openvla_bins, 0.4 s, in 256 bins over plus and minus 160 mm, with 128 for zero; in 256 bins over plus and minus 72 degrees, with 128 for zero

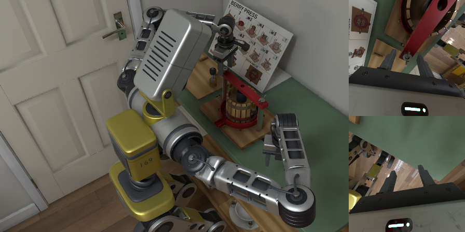R 356 165 1252, 9 69 72, 96 13 -24, 58. L 217 -203 1550, 9 69 72, -65 59 -49, 56. Base. Camera 1198, -9 -69 -72

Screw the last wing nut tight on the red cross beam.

128 128 128 128 128 128 135 128 128 128 128 126 126 37 128 128 128
